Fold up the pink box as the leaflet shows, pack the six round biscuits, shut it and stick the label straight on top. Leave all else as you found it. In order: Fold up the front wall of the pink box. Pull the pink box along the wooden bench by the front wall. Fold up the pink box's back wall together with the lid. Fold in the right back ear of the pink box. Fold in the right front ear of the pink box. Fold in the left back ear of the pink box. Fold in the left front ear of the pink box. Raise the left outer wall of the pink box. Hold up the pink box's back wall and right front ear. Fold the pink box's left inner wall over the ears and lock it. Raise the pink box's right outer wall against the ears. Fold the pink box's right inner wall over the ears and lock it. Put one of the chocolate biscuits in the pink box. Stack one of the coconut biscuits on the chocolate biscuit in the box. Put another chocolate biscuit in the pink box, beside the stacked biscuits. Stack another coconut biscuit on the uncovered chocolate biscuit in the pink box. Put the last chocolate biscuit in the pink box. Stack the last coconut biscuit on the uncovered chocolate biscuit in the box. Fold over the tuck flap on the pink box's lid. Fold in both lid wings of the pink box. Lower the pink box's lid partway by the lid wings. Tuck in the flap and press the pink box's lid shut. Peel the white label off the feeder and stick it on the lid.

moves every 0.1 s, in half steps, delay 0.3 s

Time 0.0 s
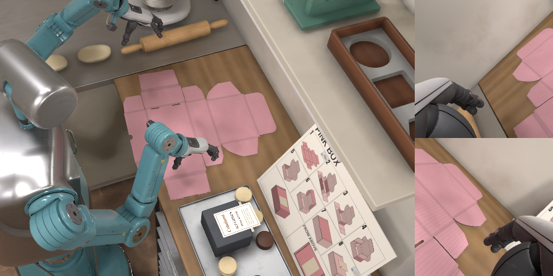C555 R510830462500600500593500537096t515488623i521606624m504606625e466836410 L466800556500600500407500463096t515512623i521394624m504394625e396803563

hold
B495502500
B483506500
B469511500
B457515500
B452517500
B455517500
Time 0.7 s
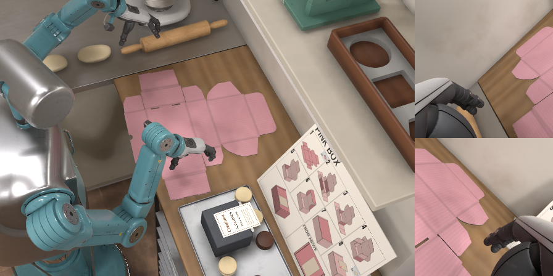C555 R501830461500600500593500537096t515488623i521606624m504606625e458836410 L457800556500600500407500463096t515512623i521394624m504394625e389803563

B465513500
B479508500
hold
hold
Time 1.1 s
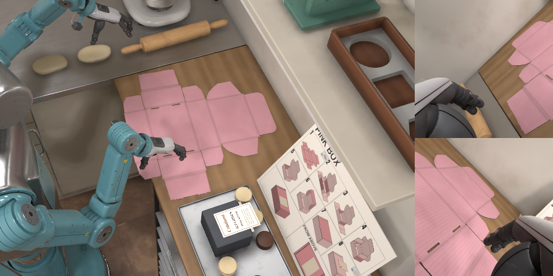C555 R481830461500600500593500537096t515488623i521606624m504606625e438836409 L437800555500600500407500462096t515512623i521394624m504394625e368803562

hold
hold
hold
hold
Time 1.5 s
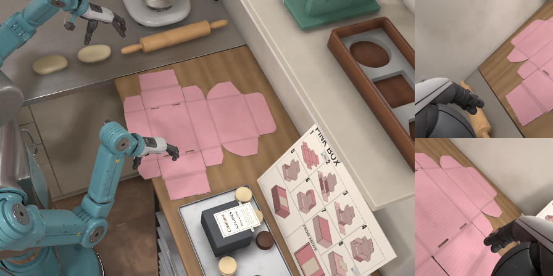C555 R481830461500600500593500537096t515488623i521606624m504606625e436836409 L438800555500600500407500463096t515512623i521394624m504394625e367803562

hold
R511504510510508509500e506496504 L516500486t500496501i500504501m500504500e510490502
R520506522519518518500e513490505 L530502474500502500500t500490501i500510501m500510500e519482505
R526508524522522521500e515488504 L538504468t500489501i500512501m500512500e521480504
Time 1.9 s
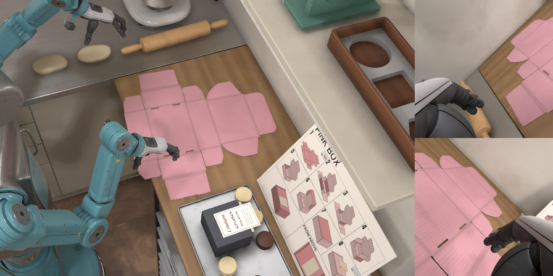C555 R481830461500600500593500537096t515488623i521606624m504606625e436836409 L437800555500600500407500463096t515512623i521394624m504394625e367803562

R525506522522522521500e514490502 L538504468500502500500t500488500i500512500m500512500e523480503
R523504516520524522500e516490502 L536506467t500488500i500511500m500512500e525482502
R521504513520524522500e517490499 L536506467499502498500t500488500i500511500m500512500e526484499
R522504510519524522500e516490497 L536508467t500493500i500505500m500508500e525486498
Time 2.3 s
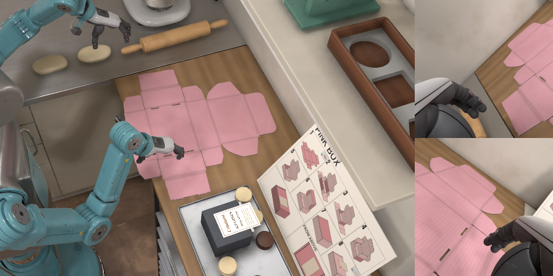C555 R485831466487598515597509525096t515488623i521606624m504606625e439833410 L444801549499600500407499463079t515500624i521407626m504406625e371799563

R523504507519524522500e515490495 L536508469500502500500t500490500i500505500m500502500e527486497
R522504506519524522500e517492495 L536510469500502500500t500499500i500502500m500502500
R521502504517526523500e516492493 L536512469t500499500m500501500
R521502504515526524500e516490493 L535514469499502498500t501486498i500510499m500507499
